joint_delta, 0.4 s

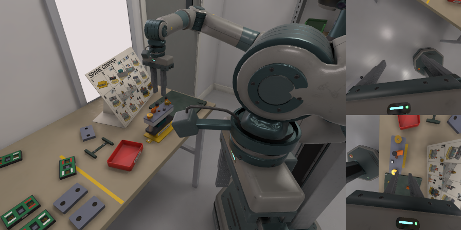R joints 109 36 -99 99 -75 90 8, 606 -183 182, 0 0 -100, 81 -58 0, 34. L joints -14 125 24 113 123 -83 32, 462 429 276, 0 0 -100, 0 -100 0, 128. Torso joints 604. Base. Camera 563 588 604, -2 -81 -59, -100 3 -1

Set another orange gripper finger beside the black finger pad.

R507405509440521498534500 L500499500501499501501500 T501 B500500500
